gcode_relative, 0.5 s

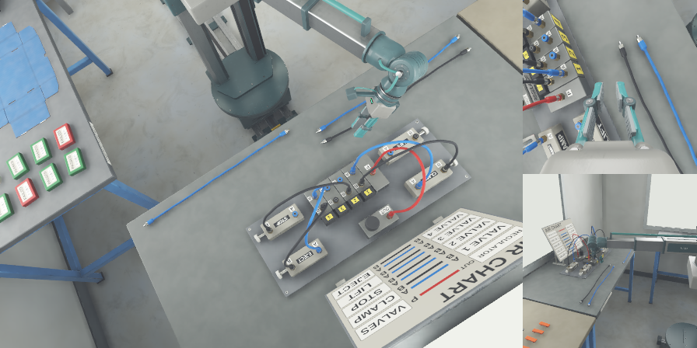R 820 76 84, -3 -52 -85, -90 39 -21, 21. Base. Camera 1158 -243 1066, -36 1 -93, 51 84 -19

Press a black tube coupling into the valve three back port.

G91 G1 X-31.9 Y-14.9 Z-17.7 A-6.0 B11.6 C11.2 S20.6
